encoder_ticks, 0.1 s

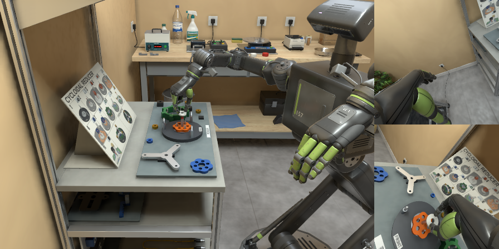R joints 58 83 -46 122 76 -69 28, 432 -344 117, 0 -1 -100, 98 18 0, 10, tips 15 29 124, 16 63 125, 6 45 63, -10 43 56, -22 42 51. L joints 117 79 -73 129 -86 98 -130, 351 306 261, -1 0 -100, -100 -1 1, 96, tips 15 12 123, 21 -106 124, 4 -106 125, -13 -107 122, -28 -104 102. Torso joints 355. Base. Camera 781 691 618, -30 -83 -46, -94 34 1
2712,2998,1526,3431,2918,1258,2366,10,15,29,124,16,63,125,6,45,63,-10,43,56,-22,42,51,3383,2951,1222,3513,1065,3159,568,96,15,12,123,21,-106,124,4,-106,125,-13,-107,122,-28,-104,102,355,0,0,2048

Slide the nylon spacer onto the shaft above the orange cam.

2711,2985,1523,3431,2904,1254,2377,0,16,37,122,17,55,123,6,45,63,-11,43,56,-22,42,51,3383,2951,1222,3513,1066,3159,567,96,15,12,123,21,-106,124,4,-106,125,-13,-107,122,-28,-104,102,355,0,0,2048
